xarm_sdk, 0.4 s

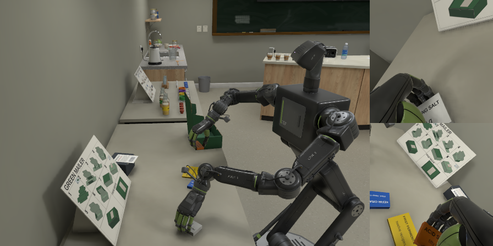R 447 -249 943, 12 2 -99, 98 14 12, 34, tips 15 21 124, 20 70 126, 4 70 125, -13 70 121, -27 66 109. L 642 133 815, 3 -4 -100, -85 -52 0, 51, tips 15 -12 124, 21 -78 126, 4 -78 125, -13 -79 122, -27 -75 109. Base. Camera 904 995 1610, -27 -89 -38, -95 30 -1
right.set_servo_cartesian([447.4, -249.3, 943.3, 172.9, -0.1, 98.0])
right.set_gripper_position(298)
right.move_thumb(15.1, 21.1, 124.3)
right.move_index(20.4, 69.7, 125.6)
right.move_middle(3.7, 69.7, 124.9)
right.move_ring(-13.0, 69.7, 121.3)
right.move_little(-27.2, 66.0, 109.1)
left.set_servo_cartesian([641.8, 133.4, 814.6, -179.8, -2.8, -58.6])
left.set_gripper_position(454)
left.move_thumb(15.3, -11.9, 124.4)
left.move_index(20.8, -77.9, 125.6)
left.move_middle(4.0, -78.4, 124.9)
left.move_ring(-12.7, -79.1, 121.8)
left.move_little(-27.3, -74.7, 109.2)
base.move(0.0, 0.0, 0.0)

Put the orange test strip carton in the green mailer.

right.set_servo_cartesian([447.6, -249.2, 943.3, 172.9, -0.1, 98.0])
right.set_gripper_position(167)
right.move_thumb(15.9, 49.1, 116.3)
right.move_index(20.4, 53.2, 121.4)
right.move_middle(4.2, 61.1, 122.1)
right.move_ring(-12.6, 67.8, 120.6)
right.move_little(-27.2, 65.9, 109.1)
left.set_servo_cartesian([640.7, 133.3, 817.8, -180.1, -2.8, -58.5])
left.set_gripper_position(304)
left.move_thumb(17.1, -42.6, 117.9)
left.move_index(21.0, -60.0, 121.5)
left.move_middle(3.9, -67.4, 122.9)
left.move_ring(-12.7, -75.2, 120.8)
left.move_little(-27.3, -73.3, 109.2)
base.move(-0.2, 0.0, 0.0)
